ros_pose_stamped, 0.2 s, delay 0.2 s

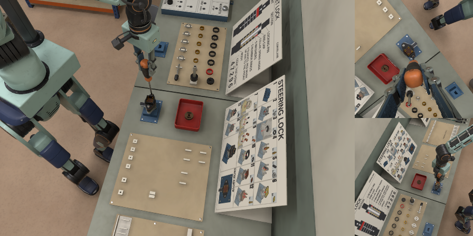R 372 225 1045, -1 1 -100, -100 9 1, 31. Base. Camera 762 -244 1768, -24 42 -87, 87 50 0
pose: {position: {x: 0.3719, y: 0.2251, z: 1.0448}, orientation: {x: -0.674, y: 0.738, z: 0.006, w: 0.002}}
gripper: {position: 0.0309}
base: {forward: 0.0000, left: 0.0000, turn_left: 0.000}

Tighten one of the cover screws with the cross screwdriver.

pose: {position: {x: 0.3718, y: 0.2262, z: 1.0418}, orientation: {x: -0.263, y: 0.965, z: 0.001, w: 0.001}}
gripper: {position: 0.0215}
base: {forward: -0.0001, left: -0.0001, turn_left: 0.000}
